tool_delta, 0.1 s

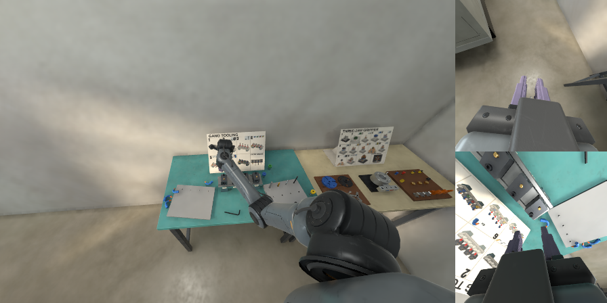R -30 743 580, -7 99 14, -43 10 -90, 41. L -461 707 -189, -59 79 15, 39 12 91, 20. Base. Head -65 46. Camera 1811, 0 72 69, 100 0 0

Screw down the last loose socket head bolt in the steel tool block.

R505497528490511484500 L501500501 B500500500
